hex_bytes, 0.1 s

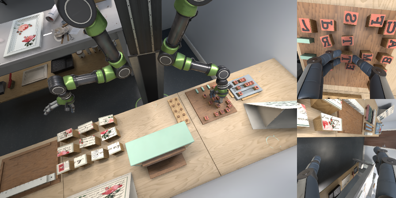R -625 717 306, -67 65 -36, -57 -76 -31, 126, tips 0 -75 146, 12 74 147, -12 74 147. L 397 899 438, -1 100 3, 32 3 -95, 24, tips 0 20 145, 12 -20 146, -12 -20 146. Base. Camera 1799, -9 89 45, 100 10 0

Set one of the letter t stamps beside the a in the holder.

8008008008008008000008008008008008008008008008008157F37A6800800800EE1800800800800800800800800800800800800
